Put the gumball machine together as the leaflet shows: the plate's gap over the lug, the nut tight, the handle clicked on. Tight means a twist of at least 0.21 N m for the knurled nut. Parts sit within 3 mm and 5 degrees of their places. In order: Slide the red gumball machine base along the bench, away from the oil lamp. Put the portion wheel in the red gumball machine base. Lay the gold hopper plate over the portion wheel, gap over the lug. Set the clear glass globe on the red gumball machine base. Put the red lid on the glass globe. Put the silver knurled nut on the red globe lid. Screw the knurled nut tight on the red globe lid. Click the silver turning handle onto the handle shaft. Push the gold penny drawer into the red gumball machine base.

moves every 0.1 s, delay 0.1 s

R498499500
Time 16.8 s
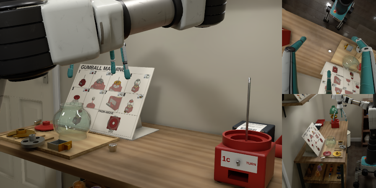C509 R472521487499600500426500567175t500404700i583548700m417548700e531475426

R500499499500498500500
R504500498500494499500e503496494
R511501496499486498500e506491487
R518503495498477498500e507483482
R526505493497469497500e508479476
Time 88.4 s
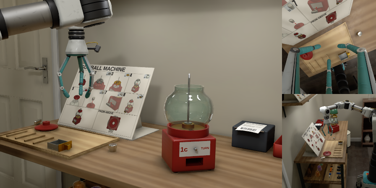C509 R439547551500600499495499400064t500462700i535520700m468518699e465474466

R441525535t500506500i495498500m504498500
R440523535t500504500i495497500m503498500
R438522535t500504499i495497499m505497499
R440523535t500509498i490494498m510494498
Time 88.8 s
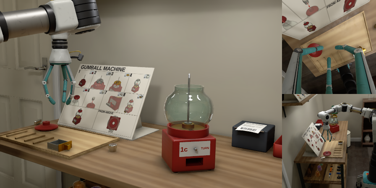C509 R421556563500600499495499400047t500471700i526515700m474515700e456478481

R445523533t500500499i499500500m500500501
R458522525t500497501m497502501
R471518516t500495501
R485511508
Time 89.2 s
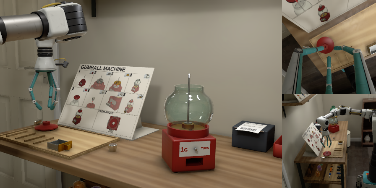C509 R403564574500600499495499400043t500472700i524514699m476514700e443484496

Ri501500500
R497501500
hold
hold
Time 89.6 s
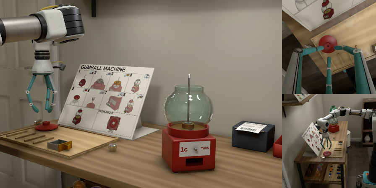C509 R402566575500600499495499400044t500472699i524514700m476514700e443484497

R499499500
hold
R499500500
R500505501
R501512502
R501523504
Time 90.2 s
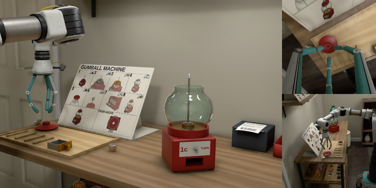C509 R402567575500600499495499400044t500472699i524514700m476514700e443485497

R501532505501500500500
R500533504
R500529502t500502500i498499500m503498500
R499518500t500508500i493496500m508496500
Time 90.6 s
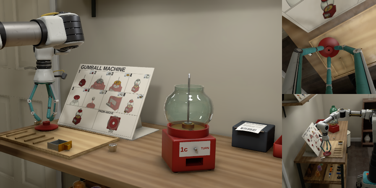C509 R403576576500600500495500400044t500472699i524514700m476514700e442490498

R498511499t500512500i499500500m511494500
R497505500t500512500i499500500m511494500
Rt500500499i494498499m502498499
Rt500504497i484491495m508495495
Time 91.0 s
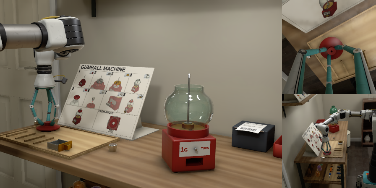C509 R403580576500600500495500400027t500484699i526514700m487508700e442492498

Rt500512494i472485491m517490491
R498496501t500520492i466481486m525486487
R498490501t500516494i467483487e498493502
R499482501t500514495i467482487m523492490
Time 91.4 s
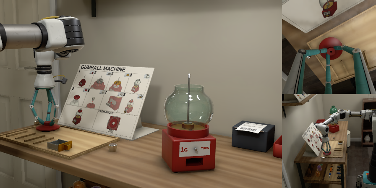C509 R403580576500600500495500400019t500489696i522512699m490501696e442492498

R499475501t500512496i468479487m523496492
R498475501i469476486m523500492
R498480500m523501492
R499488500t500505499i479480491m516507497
